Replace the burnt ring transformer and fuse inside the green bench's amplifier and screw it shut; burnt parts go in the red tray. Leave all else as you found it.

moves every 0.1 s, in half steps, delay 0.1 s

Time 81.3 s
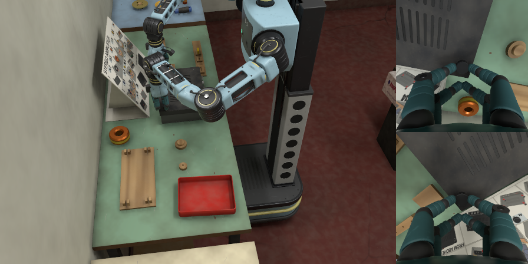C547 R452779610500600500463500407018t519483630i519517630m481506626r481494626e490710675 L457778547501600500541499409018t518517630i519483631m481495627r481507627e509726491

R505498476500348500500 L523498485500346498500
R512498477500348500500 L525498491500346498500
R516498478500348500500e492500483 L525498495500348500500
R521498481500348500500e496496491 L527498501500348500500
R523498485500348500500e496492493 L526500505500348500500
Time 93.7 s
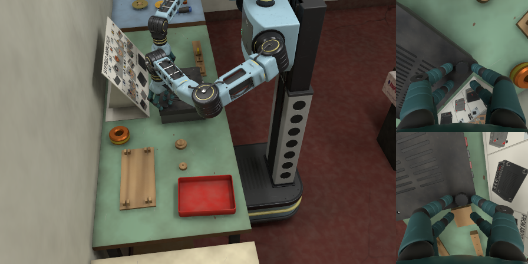C547 R456778612500600500403500525031t519476631i519524631m481524631r481477631e493711680 L459778553500600499419499442031t518523631i519476631m481477631r481523631e507723493

R520498480500664500500 L526498499500658500500
R516498476500662500500 L525498495500658500500
R512498477500654500500 L525498491500650500500e507486484
R507500482500612500500 L519498492500612500500e505486487
R504498489500566500500
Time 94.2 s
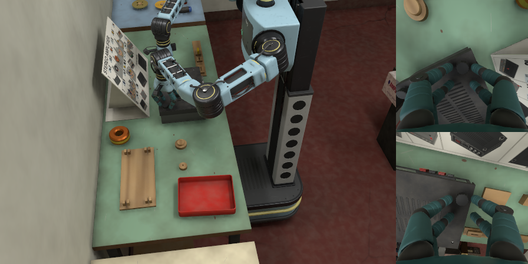C547 R459778610500600500470500595031t519476631i519524631m481524631r481477631e492712678 L463778554499600499406499535031t518523631i519476631m481477631r481523631e508720491

hold
hold
hold
hold
R502500500500498502500t500504500i500495500m500495500r500504500 Lt500496500i500504500m500504500r500495500
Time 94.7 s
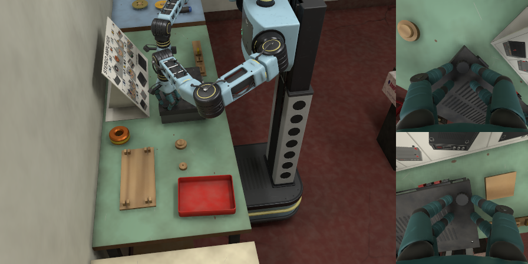C547 R459778608501600500508500600031t519476631i519524631m481524631r481477631e491713677 L465778553499600500426499567031t518523631i519476631m481477631r481523631e508719490

R502500500500496502500 L500500502500498500500
Rt500504500i500495500r500504500 Li500504500m500504500r500495500
R502498502500496500500t500504500i500495500m500495500r500504500 L500502502500496500500t500496500i500504500m500504500r500496500
R502498502500496500500t500499500i500499500m500499500r500501500 Lt501500500i500501500m500501500r500499500
R502498502500496500500t500502499i500494498m500495498r500505498 L502500502500494500500t500497499i500505498m500505498r500495498
